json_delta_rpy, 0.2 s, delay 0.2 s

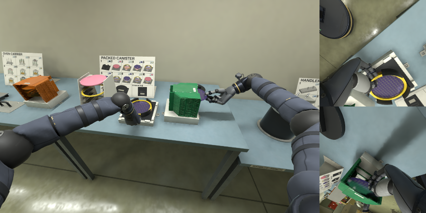R 615 -452 155, 41 91 0, 0 0 -100, 0, tips 15 42 124, 23 53 125, 6 53 125, -9 40 60, -20 39 55. L 667 -45 72, 80 -41 -44, 41 -15 90, 8, tips 15 -35 124, 24 -58 125, 6 -58 126, -10 -41 60, -22 -39 54. Base. Head -17 38. Camera 133 -26 530, 75 -23 -62, -29 -96 0

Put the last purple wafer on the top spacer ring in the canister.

{"right": {"position": {"x": -17.0, "y": -25.3, "z": -0.2}, "rotation": {"roll": -0.1, "pitch": -0.2, "yaw": -4.0}}, "left": {"position": {"x": -13.3, "y": 13.3, "z": 8.3}, "rotation": {"roll": 0.1, "pitch": -0.5, "yaw": 0.5}, "grip": 0.12, "thumb": {"thumb_x": -0.1, "thumb_y": 1.9, "thumb_z": 0.9}, "index": {"index_x": 0.0, "index_y": -2.6, "index_z": 0.0}, "middle": {"middle_x": 0.0, "middle_y": -1.3, "middle_z": 0.0}, "little": {"little_x": -0.2, "little_y": 0.4, "little_z": 1.4}}}
